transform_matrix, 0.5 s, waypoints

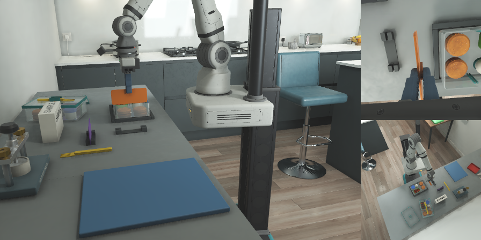R 403 152 137, 0 0 -100, 18 -98 0, 7. Base. Camera 291 1267 383, -7 -95 -32, -100 7 -2
matrix: 0.984 0.180 0.003 0.403 0.180 -0.984 0.000 0.152 0.003 0.001 -1.000 0.137; gripper: 0.007
base: 0.000 0.000 0.000

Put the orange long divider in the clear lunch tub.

matrix: 0.984 0.179 0.004 0.416 0.179 -0.984 -0.004 0.015 0.003 0.005 -1.000 0.126; gripper: 0.005
